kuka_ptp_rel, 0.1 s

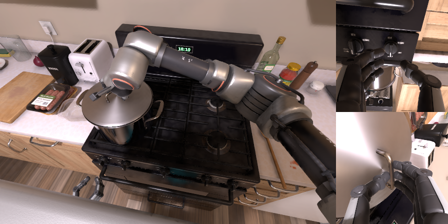R joints 77 -9 -73 85 -132 73 -150, 499 281 1168, 43 53 -73, 34 65 68, 4, tips 0 -12 145, 23 9 146, 0 9 146, -23 9 146. L joints -52 1 5 98 -2 44 -83, 240 366 850, 100 1 0, -1 100 -1, 31, tips 0 26 145, 23 -23 146, 0 -23 146, -23 -23 146. Torso joints 830. Camera 125 14 1554, 61 11 -78, 18 -98 0

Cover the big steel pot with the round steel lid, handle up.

R: GRIP(0.0)
R: SET_thumb({thumb_x 0.0, thumb_y -12.0, thumb_z 7.0})
R: SET_index({index_x 0.0, index_y 5.0, index_z 2.0})
R: SET_middle({middle_x 0.0, middle_y 6.0, middle_z 3.0})
R: SET_ring({ring_x 0.0, ring_y 6.0, ring_z 3.0})
L: PTP_REL {A1 1.06, A2 0.01, A3 -0.01, A4 0.19, A5 -0.17, A6 -1.23, A7 0.13}
L: GRIP(27.9)
L: SET_index({index_x 0.0, index_y -1.0, index_z 0.0})
L: SET_middle({middle_x 0.0, middle_y -1.0, middle_z 0.0})
L: SET_ring({ring_x 0.0, ring_y -1.0, ring_z 0.0})
